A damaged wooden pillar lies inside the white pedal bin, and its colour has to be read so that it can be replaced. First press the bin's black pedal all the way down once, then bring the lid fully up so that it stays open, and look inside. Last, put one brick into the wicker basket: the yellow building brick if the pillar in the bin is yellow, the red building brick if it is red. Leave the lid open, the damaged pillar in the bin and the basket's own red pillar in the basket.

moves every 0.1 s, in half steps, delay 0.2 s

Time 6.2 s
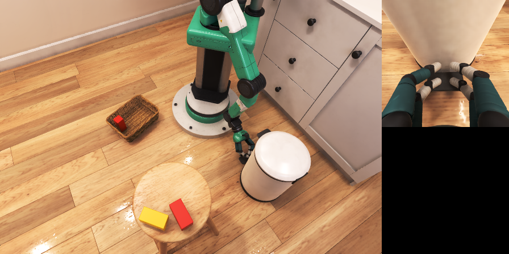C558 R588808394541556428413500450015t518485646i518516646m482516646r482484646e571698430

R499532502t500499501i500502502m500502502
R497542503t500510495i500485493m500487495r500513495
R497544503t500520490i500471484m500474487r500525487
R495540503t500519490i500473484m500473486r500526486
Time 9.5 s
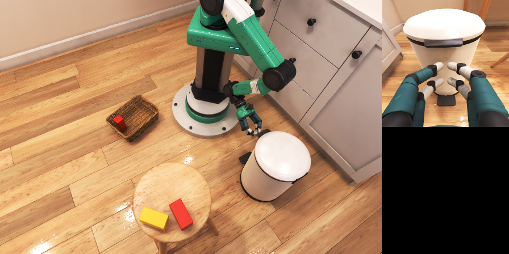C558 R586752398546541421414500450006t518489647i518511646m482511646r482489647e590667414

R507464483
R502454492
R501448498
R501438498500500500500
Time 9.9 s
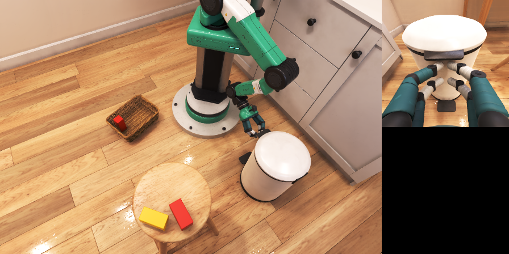C558 R588746394546541421414500450006t518489647i518511646m482511646r482489647e590659410

R501428496501500503500
R506416487503500503500
R511406480505498504500
R513406473508496502500i500500501
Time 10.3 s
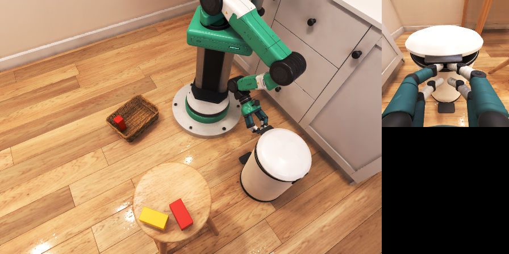C558 R588733393546542422414500450006t518489647i518511646m482511646r482489647e593646406

R517406468508494502500
R520412464507494504500
R524416459507494504500
R527420454507494504500
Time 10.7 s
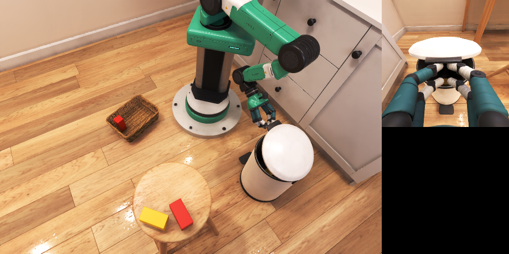C558 R591717388547546425415501448007t518489647i518512647m482511646r482489647e590627401

R530424447505494504500i500499499
R534428442507494504500
R536430436507496504500
R539434431507498504500
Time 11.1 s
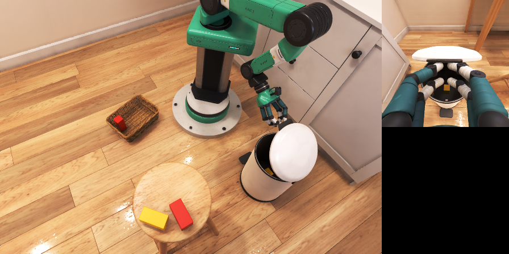C558 R597699378548551429417500444007t518489647i518512647m482511646r482489647e582593400

R540440429507500504500
R541448425507502504500i500499500
R544454424507502504500
R544462424506502506500
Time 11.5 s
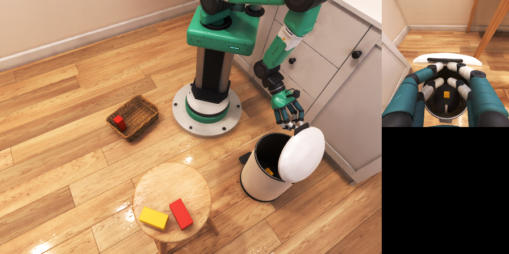C558 R605686364547556432418500443006t518489647i518511646m482511646r482489647e576574407

R544468424506502506500
R539478433505500504500
R534488442506500502500
R527494450506500502500
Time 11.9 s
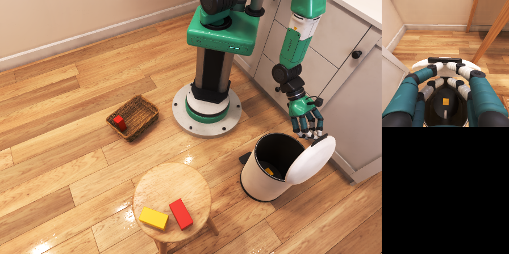C558 R613680351544560434417500444005t518489647i518510647m482511646r482489647e574569409

R524496457503502503500i500501500
R520498464
R517500472502500501500
R510500482
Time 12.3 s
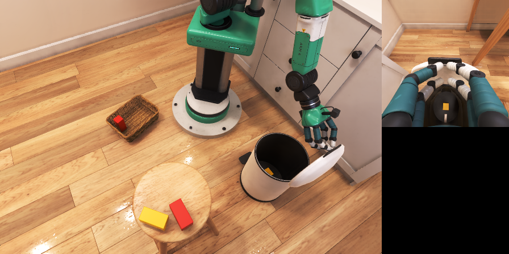C558 R620678339543564436417500445006t518489647i518511646m482511646r482489647e574571408

hold
hold
hold
hold
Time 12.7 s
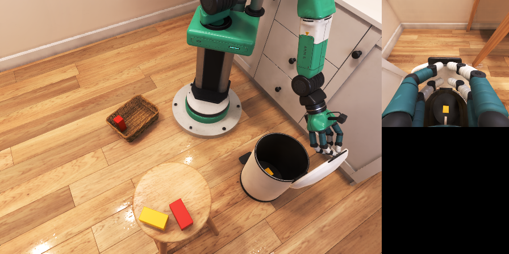C558 R621678336543564436417500445006t518489647i518511647m482511646r482489647e574572407

R476494503503504503500t500494500i500506500m500506500r500494500
R451486503506508506500t500482500i500518500m500517500r500482500
R423478503510512509500t500472500i500529500m500529500r500471500
R405476501511514510500t500465500i500536500m500536500r500464500
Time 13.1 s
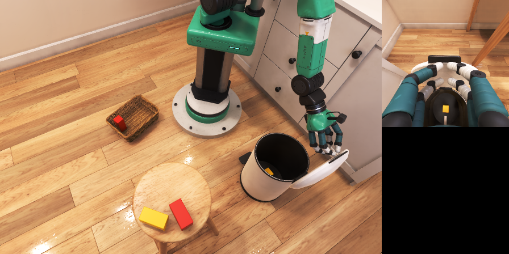C558 R618677337541566437416500446012t518486647i518514646m482514646r482486647e572569408

R391476498511518510500t500463500i500539500m500539500r500461500
R381480491513522511500t500474499r500472499
R377488483514524509500t500486499
R377494477515524507500
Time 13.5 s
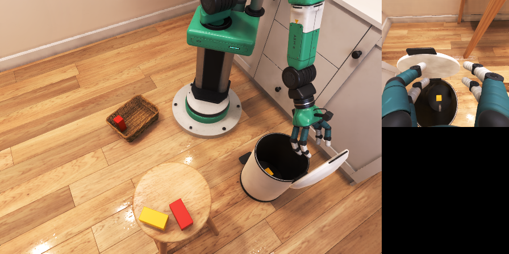C558 R602673336531572438412498453084t518449648i518549648m482549648r482451648e564563409

R379500471513524506500
R378502467513524504500
R378508462512524502500
R380512461510524501500
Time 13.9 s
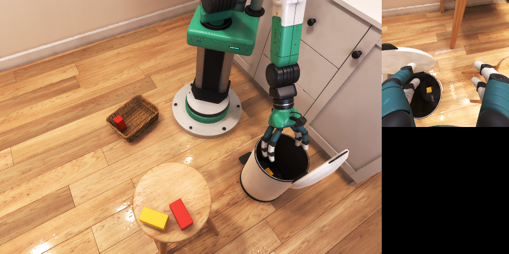C558 R577672332517579441405497468113t518435647i518564647m482564647r482435647e552558407

R381516459510524501500
R381518457509524499500
R379520457508524496500
R379520459506522496500
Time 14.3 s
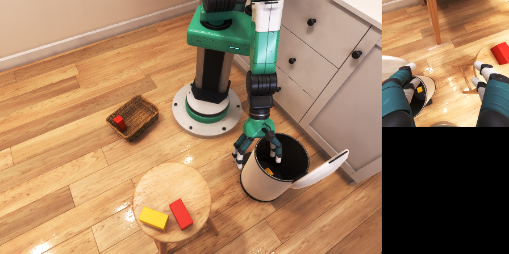C558 R552674324507583445401498484113t518435647i518564647m482564647r482435647e541561402

R379520457504520493500
R380520455504518493500
R380520455502518492500
R379520457500516494500
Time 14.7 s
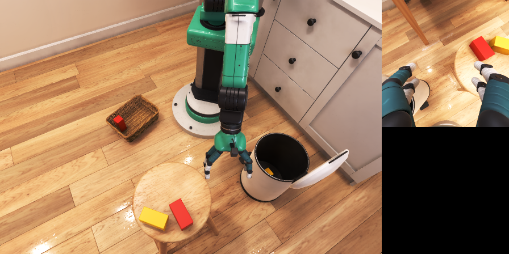C558 R528678315502586449400502500113t518435647i518564647m482564647r482435647e527567397

R382522455496516492500
R383522454496514492500
R383522454494512492500
R386518457492512491500
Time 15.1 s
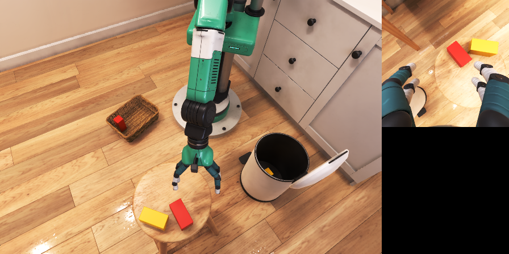C558 R504682305501586450401508512113t518435647i518564647m482564647r482435647e513577392

R397514462492510493500
R411508469491508495500
R433504478493506496500
R452502485495504496500
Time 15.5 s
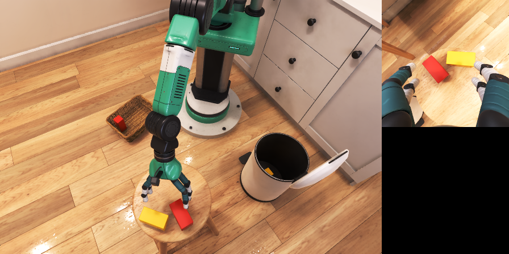C558 R479686295502584446403515520113t518435647i518564647m482564647r482435647e497593389

R475502492496502499500
R490502497
hold
hold
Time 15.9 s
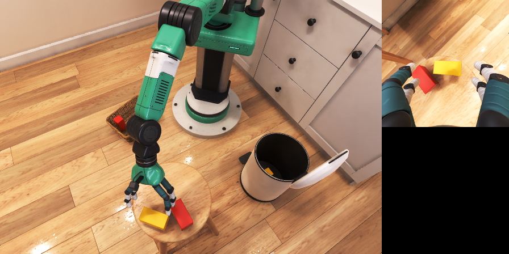C558 R470687293502582443404518521113t518435647i518564647m482564647r482435647e493597389

hold
R500512487502504507500t500504501i500497501m500497501r500504501
R500524473506508514500t500513501i500484502m500483502r500517502
R503538459508512520500t500504500i500496501m500496501r500504501
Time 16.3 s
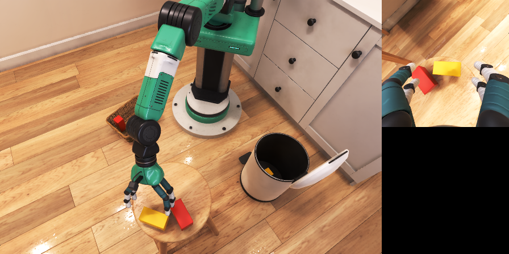C558 R470687293502582443404517522113t518435647i518564647m482564647r482435647e493597389

R502544454506514521500t500512501i500483502m500483502r500517502
R502550463505512516500t500496499i500505498m500506498r500494498
R502554475503508511500t500502501i500493500m500493500r500508500
R500550487t500493499i500509498m500510498r500490498
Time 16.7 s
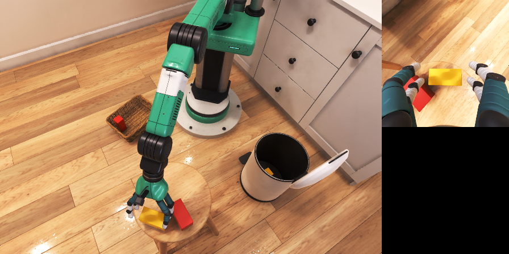C558 R470695285487584447405504530090t518446648i518552649m482552649r482448649e499609384

R500542494t500496499
R499524497
hold
hold
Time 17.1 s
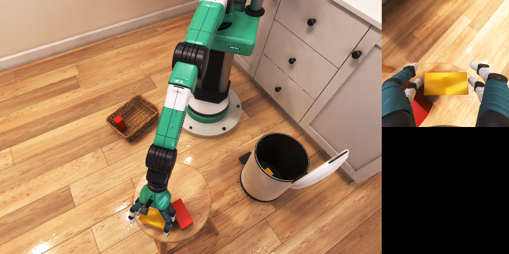C558 R470704282483584448405500532102t518440647i518558647m482559647r482441647e501624383

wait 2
Rt500513500i500490500m500489500r500511500
hold
Rt500510500i500490500m500489500r500511500
Rt500504500i500491500m500492500r500509500
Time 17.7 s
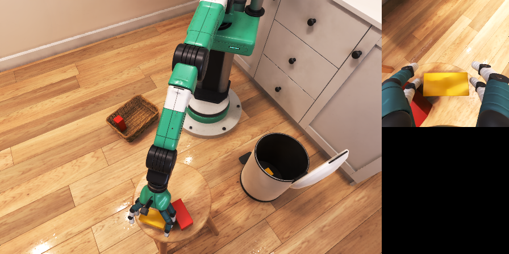C558 R470704282483584448405500532093t518446647i518555647m482555647r482444647e501625383

Rt500514500i500475499m500474499r500526499
Rt500527496i500459492m500456492r500544492
Rt500527495i500461490m500453490r500547490
Rt500487500i500519500m500498499r500502499
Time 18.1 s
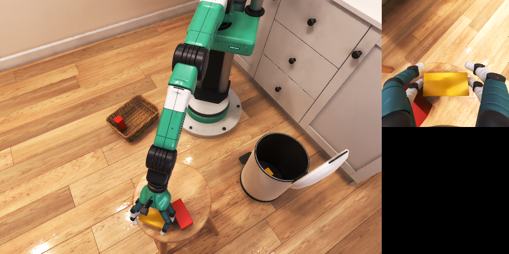C558 R470704282483584448405500532071t518455647i518543647m482551647r482450647e501625383

Ri500534505m500497500r500502500
Ri500534505
Rm500495500r500504500
Rm500494500r500505500
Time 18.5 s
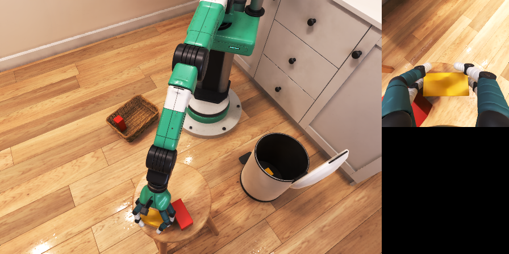C558 R470704282483584448405500532068t518456647i518540647m482552647r482449646e501625383

R499490502m500493500r500506500
R501474504
R502456507m500492500r500507500
R502444507r500508500
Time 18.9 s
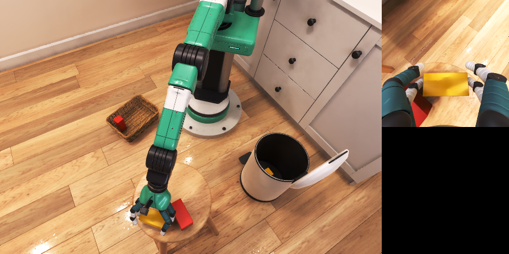C558 R470704282483584448405500532079t518452646i518548647m482551646r482449646e501624383

R502446507m500491500
R501454504r500509500
R501470503m500490500
R500486500r500510500
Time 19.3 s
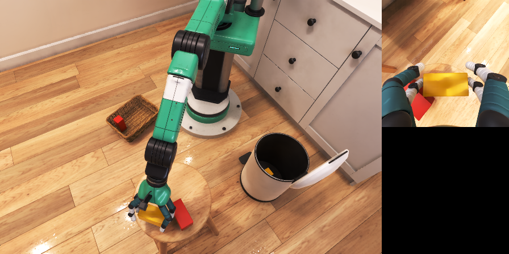C558 R471694284483584448405500532079t518452646i518548647m482551646r482449646e501612383

Rm500489500
Rr500511500
Rm500488500r500512500
R499498504
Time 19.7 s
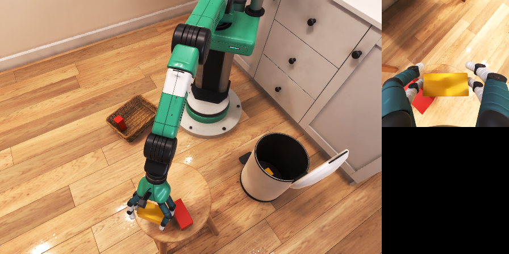C558 R471690284483584448405500532079t518452646i518548647m482551646r482449646e501609384

R487490521503504499500m500487500r500513500
R474482542504508495500
R459478567504512493500m500486500r500514500
R453482588505516491500m500486499
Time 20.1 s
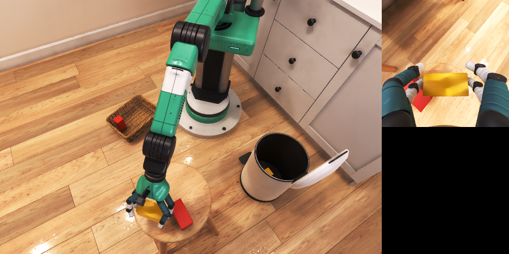C558 R468689288482585450406501535079t518452646i518548647m482551646r482449646e500604385

R449490605505520491500m500485499r500515499
R452500615505522491500
R455514620506524489500r500516499
R459522621506524489500m500484500
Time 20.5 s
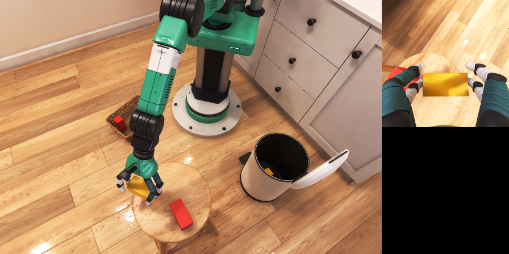C558 R458687308481587454412505546079t518452646i518548647m482550646r482449646e493587393

R462530618507524492500r500517500
R467536615506524494500m500483500
R467540613506524494500
R469544616507524492500m500482500r500518500
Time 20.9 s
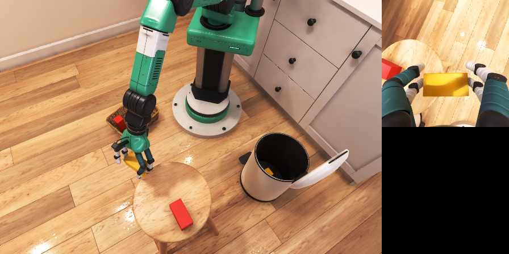C558 R450693332479590461421509561079t518452646i518548647m482551646r482450646e487579400

R469550614506524494500
R471558617506526494500m500481499
R470562619506526494500r500519499
R468564618506528496500m500480499
